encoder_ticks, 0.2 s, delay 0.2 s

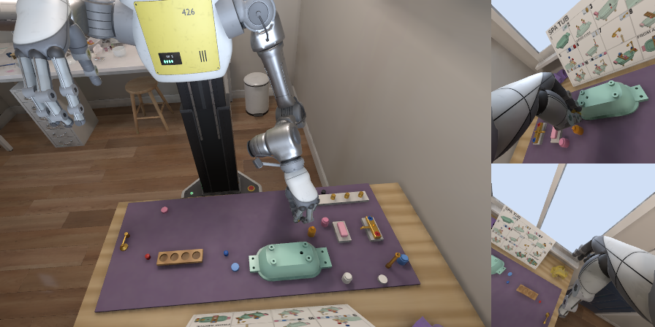R joints 96 55 -52 107 -103 100 -111, 555 -91 568, 0 0 -100, 100 0 0, 104, tips 9 -10 133, 25 112 135, 7 113 135, -11 113 131. L joints 6 20 -18 118 -8 -86 44, 557 305 138, 7 3 -100, -93 -37 -8, 3, tips 16 -37 135, 25 -55 136, 6 -59 135, -11 -46 60. Torso joints 841. Base. Camera 947 163 780, -69 1 -72, 6 100 -5
3137,2677,1453,3266,872,3185,786,104,9,-10,133,25,112,135,7,113,135,-11,113,131,2111,2273,1844,3390,1955,1066,2553,3,16,-37,135,25,-55,136,6,-59,135,-11,-46,60,841,0,0,2048

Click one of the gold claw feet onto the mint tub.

3137,2677,1453,3267,872,3185,787,104,9,-10,133,25,112,135,7,113,135,-11,113,131,2240,2192,1798,3231,1876,1040,2631,0,17,-51,130,25,-53,134,6,-54,132,-11,-45,61,841,0,0,2048
